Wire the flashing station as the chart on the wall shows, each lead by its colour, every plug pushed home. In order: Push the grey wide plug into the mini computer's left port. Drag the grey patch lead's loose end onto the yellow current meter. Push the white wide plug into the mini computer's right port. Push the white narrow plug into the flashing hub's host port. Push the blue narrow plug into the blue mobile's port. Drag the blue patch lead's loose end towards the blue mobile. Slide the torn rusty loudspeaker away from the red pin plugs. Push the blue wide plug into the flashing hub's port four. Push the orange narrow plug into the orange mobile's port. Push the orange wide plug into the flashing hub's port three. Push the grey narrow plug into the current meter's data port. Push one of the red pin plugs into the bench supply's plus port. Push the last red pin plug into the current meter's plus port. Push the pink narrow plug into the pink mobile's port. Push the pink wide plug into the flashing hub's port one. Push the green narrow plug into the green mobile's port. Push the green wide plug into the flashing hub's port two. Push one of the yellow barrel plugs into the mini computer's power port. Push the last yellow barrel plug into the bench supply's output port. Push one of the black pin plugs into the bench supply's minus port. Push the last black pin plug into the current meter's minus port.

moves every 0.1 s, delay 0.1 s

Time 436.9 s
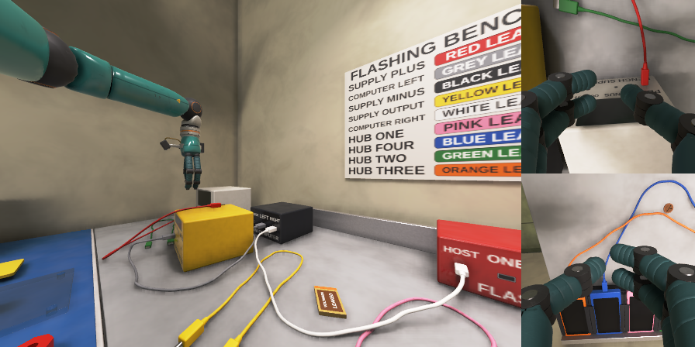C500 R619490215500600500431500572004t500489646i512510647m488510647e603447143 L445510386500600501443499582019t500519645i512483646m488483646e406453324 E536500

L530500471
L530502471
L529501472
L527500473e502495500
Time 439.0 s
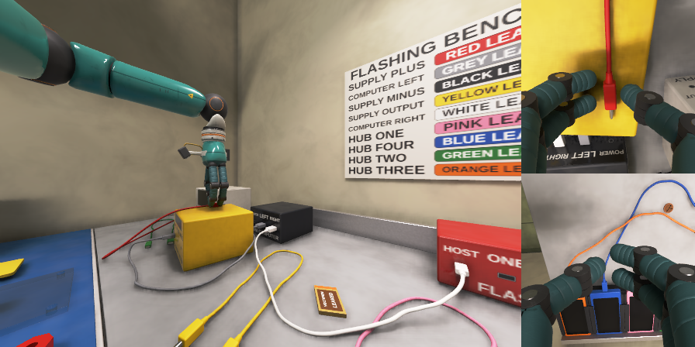C500 R623492217500600500430500572004t500489646i512510647m488510647e608449146 L472521364500600500446500584019t500519645i512483646m488483646e409454324 E536500

L500503500
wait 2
Lt500496500i500504500m500504500
hold
Lt500496500i500504500m500504500
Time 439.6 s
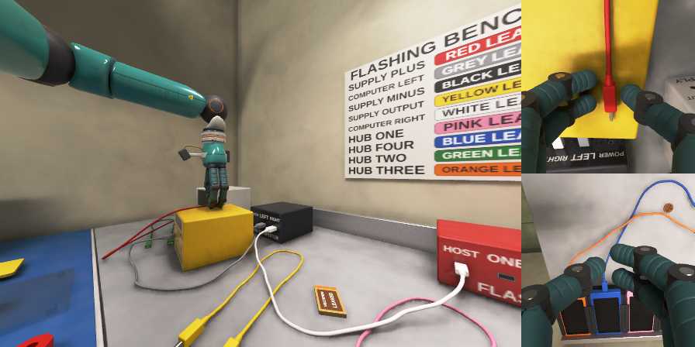C500 R619490215500600500431500572004t500489646i512510647m488510647e603447144 L469520363500600500447500585018t500519645i512483646m488483646e406452324 E536500

Lt500496500i500504500m500504500
Lt500496500i500504500m500504500
Lt500496500i500504500m500504500
L501502499t500501500i500505500m500505500
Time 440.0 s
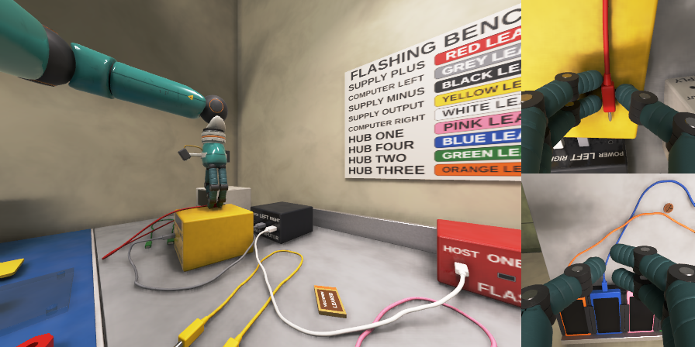C500 R619490215500600500431500572004t500489646i512510647m488510647e603447144 L469520363500600500447499585009t500515645i512488646m488488646e406452324 E536500

L501502499i500505500m500501500
Lt500495498i500502499m500502499
Lt500488496i500504498m500505498
Lt500484494i500506496m500508496
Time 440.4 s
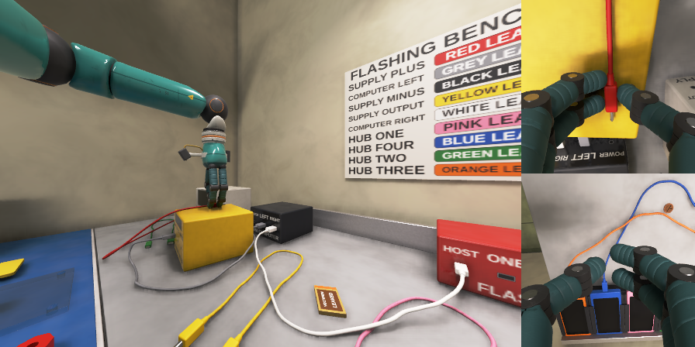C500 R619490215500600500431500572004t500489646i512510647m488510647e603447144 L469520362499600500447499585008t500516646i512491647m488490647e406452324 E536500

L500499500i500508496m500509496
L500496501i500509496
L501492501
L501491500
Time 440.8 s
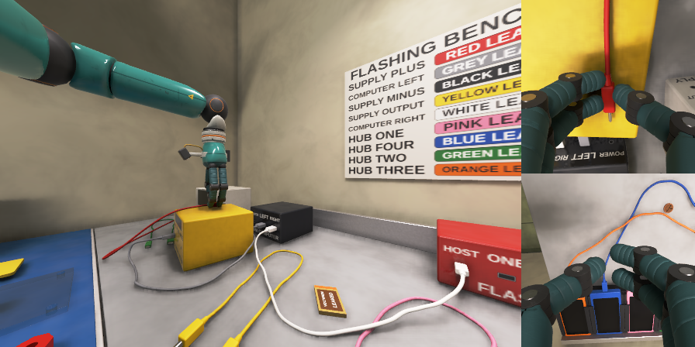C500 R623492217500600500430500572004t500489646i512510647m488510647e608449146 L472521364499600500446500584005t500512645i512490646m488490646e409454324 E536500

L500490499
L500491500
L500494500
hold
